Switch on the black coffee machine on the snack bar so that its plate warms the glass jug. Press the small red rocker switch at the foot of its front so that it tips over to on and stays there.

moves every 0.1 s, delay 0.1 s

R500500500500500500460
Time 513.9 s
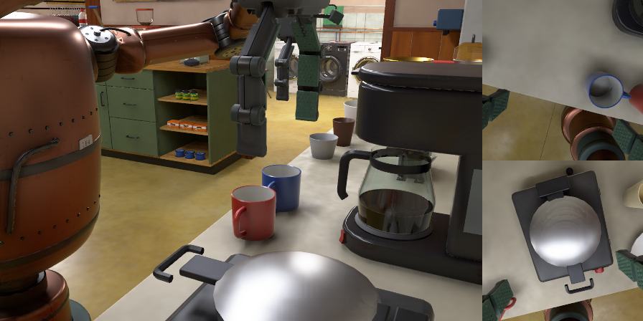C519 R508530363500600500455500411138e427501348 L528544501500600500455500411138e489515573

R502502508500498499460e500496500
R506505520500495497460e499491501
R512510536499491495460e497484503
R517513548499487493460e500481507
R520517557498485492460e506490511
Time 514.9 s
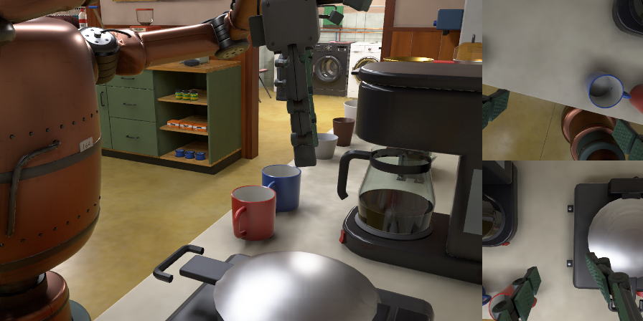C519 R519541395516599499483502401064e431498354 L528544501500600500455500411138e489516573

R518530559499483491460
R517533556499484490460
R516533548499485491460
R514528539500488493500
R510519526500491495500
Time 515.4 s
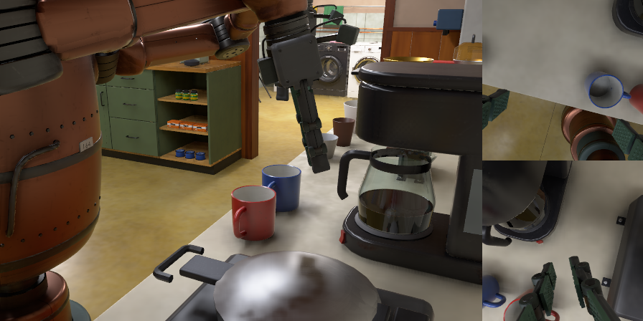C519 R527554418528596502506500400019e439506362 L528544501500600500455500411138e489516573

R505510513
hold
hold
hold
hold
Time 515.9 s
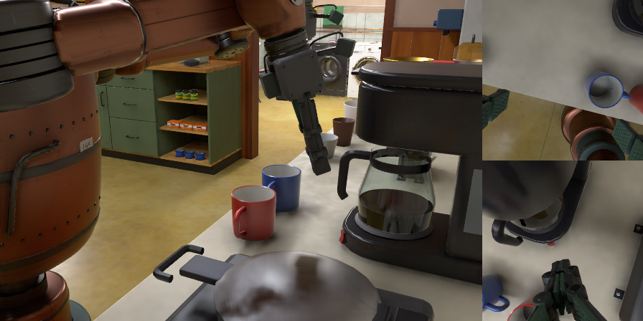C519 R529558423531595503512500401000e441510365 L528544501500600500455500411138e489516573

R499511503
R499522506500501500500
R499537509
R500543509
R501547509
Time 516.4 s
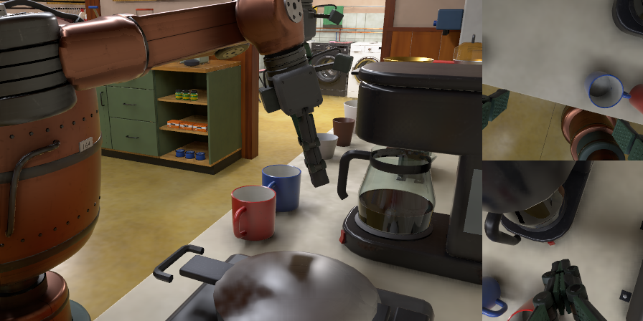C519 R529565425530595503511500401000e441513365 L528544501500600500455500411138e489516573

R501548508
R504549508
R507549508500501499500
R510544508
R512536507
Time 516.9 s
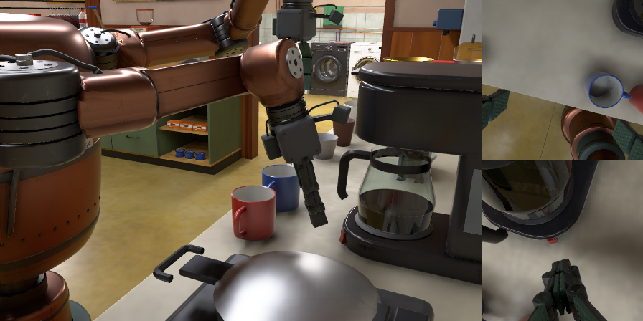C519 R531586429530595503510500401000e443525367 L528544501500600500455500411138e489516573

R513524505
R514515503
R514507502
R513502502
R511500502
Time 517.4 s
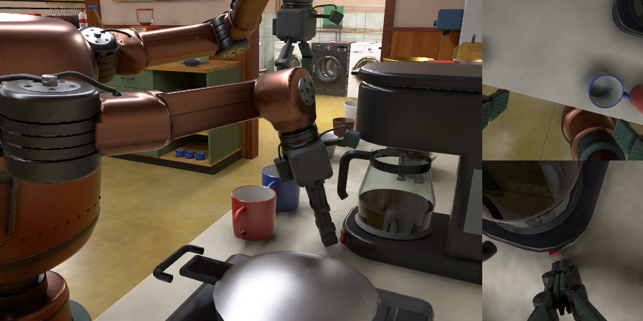C519 R536594430531595503510500401000e445531373 L528544501500600500455500411138e489516573

R508499501
R505499501
hold
hold
hold
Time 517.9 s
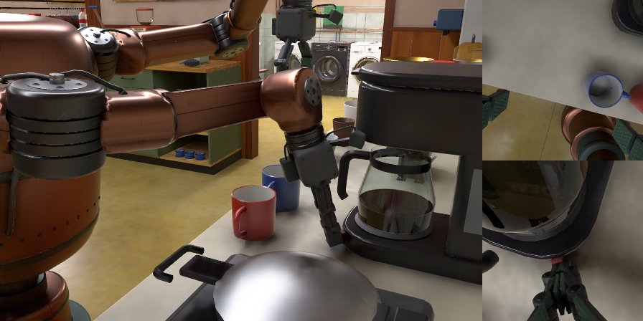C519 R538594431530595503510500401000e446531376 L528544501500600500455500411138e489516573

R497498500
R490496500501500499540e495496489
R482487499501500499540
R475476498500500500540
R473460496500500500540
R475448496500500500540
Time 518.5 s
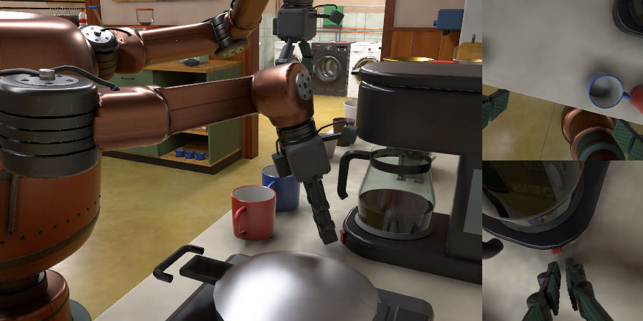C519 R534591431531595503510500400014e444529371 L528544502500600500455500411138e489515573

R478437497500500501540
R479433498500500501540e495462489
R482438499500500501539e496463493
R486449499
R492468499
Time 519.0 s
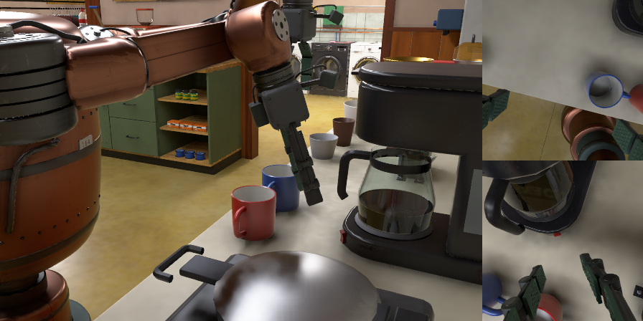C519 R525568430532595503510500400059e441516365 L528544501500600500455500411138e489515573

hold
hold
hold
R499499500
R499499500
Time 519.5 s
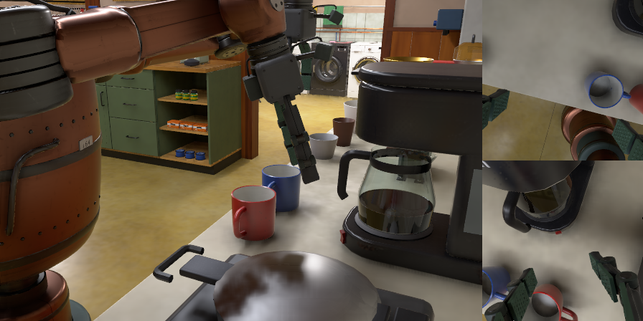C519 R523560429531595503510500400080e440512364 L528544501500600500455500411138e489515573

hold
hold
hold
hold
hold
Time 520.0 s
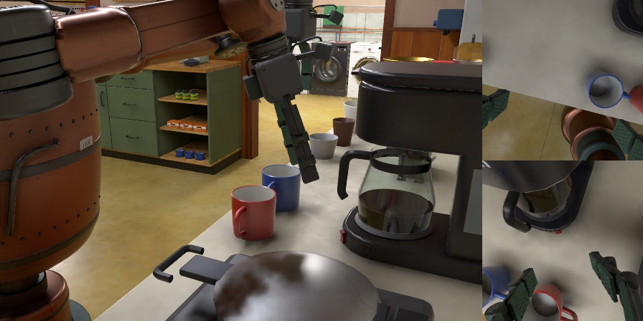C519 R523560429531595503510500400080e440512364 L528544501500600500455500411138e489515573

hold
hold
hold
hold
hold
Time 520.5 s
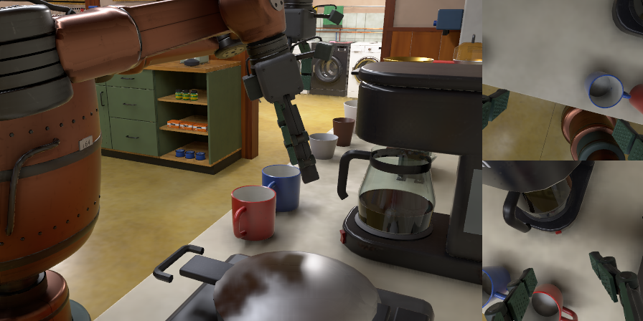C519 R523560429531595503510500400080e440512364 L528544501500600500455500411138e489515573

done
